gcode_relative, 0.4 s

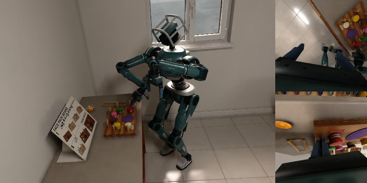R 420 -101 53, 60 -24 -76, 37 93 0, 8. L 470 299 351, 0 0 -100, 0 -100 0, 110. Base. Camera 1215 1235 1017, -48 -74 -47, -81 59 -9

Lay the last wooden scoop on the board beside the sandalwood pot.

T1 G91 G1 X0.2 Y0.1 Z-0.4 A0.0 B0.0 C0.0 S19.5
